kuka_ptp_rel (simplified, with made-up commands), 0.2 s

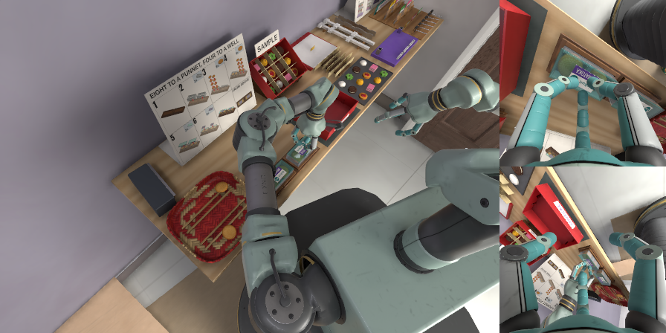R joints 105 94 -94 132 -118 86 54, 389 -401 203, 45 15 -88, -72 65 -25, 89, tips 0 -53 147, 45 26 147, -46 26 146. L joints 89 -14 -100 63 -115 96 -136, 485 -161 75, 0 0 -100, -100 6 0, 15, tips 0 16 147, 13 -8 147, -13 -8 147. Torso joints 299. Base. Camera 31 299 873, 47 -25 -85, -41 -91 5

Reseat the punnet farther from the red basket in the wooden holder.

R: GRIP(89.6)
L: PTP_REL {A1 -0.25, A2 0.78, A3 0.45, A4 1.49, A5 -0.89, A6 0.37, A7 8.05}
L: GRIP(26.8)
L: SET_thumb({thumb_x 0.0, thumb_y 4.3, thumb_z 0.1})
L: SET_index({index_x 4.1, index_y -1.8, index_z 0.0})
L: SET_middle({middle_x -3.6, middle_y -1.8, middle_z 0.0})
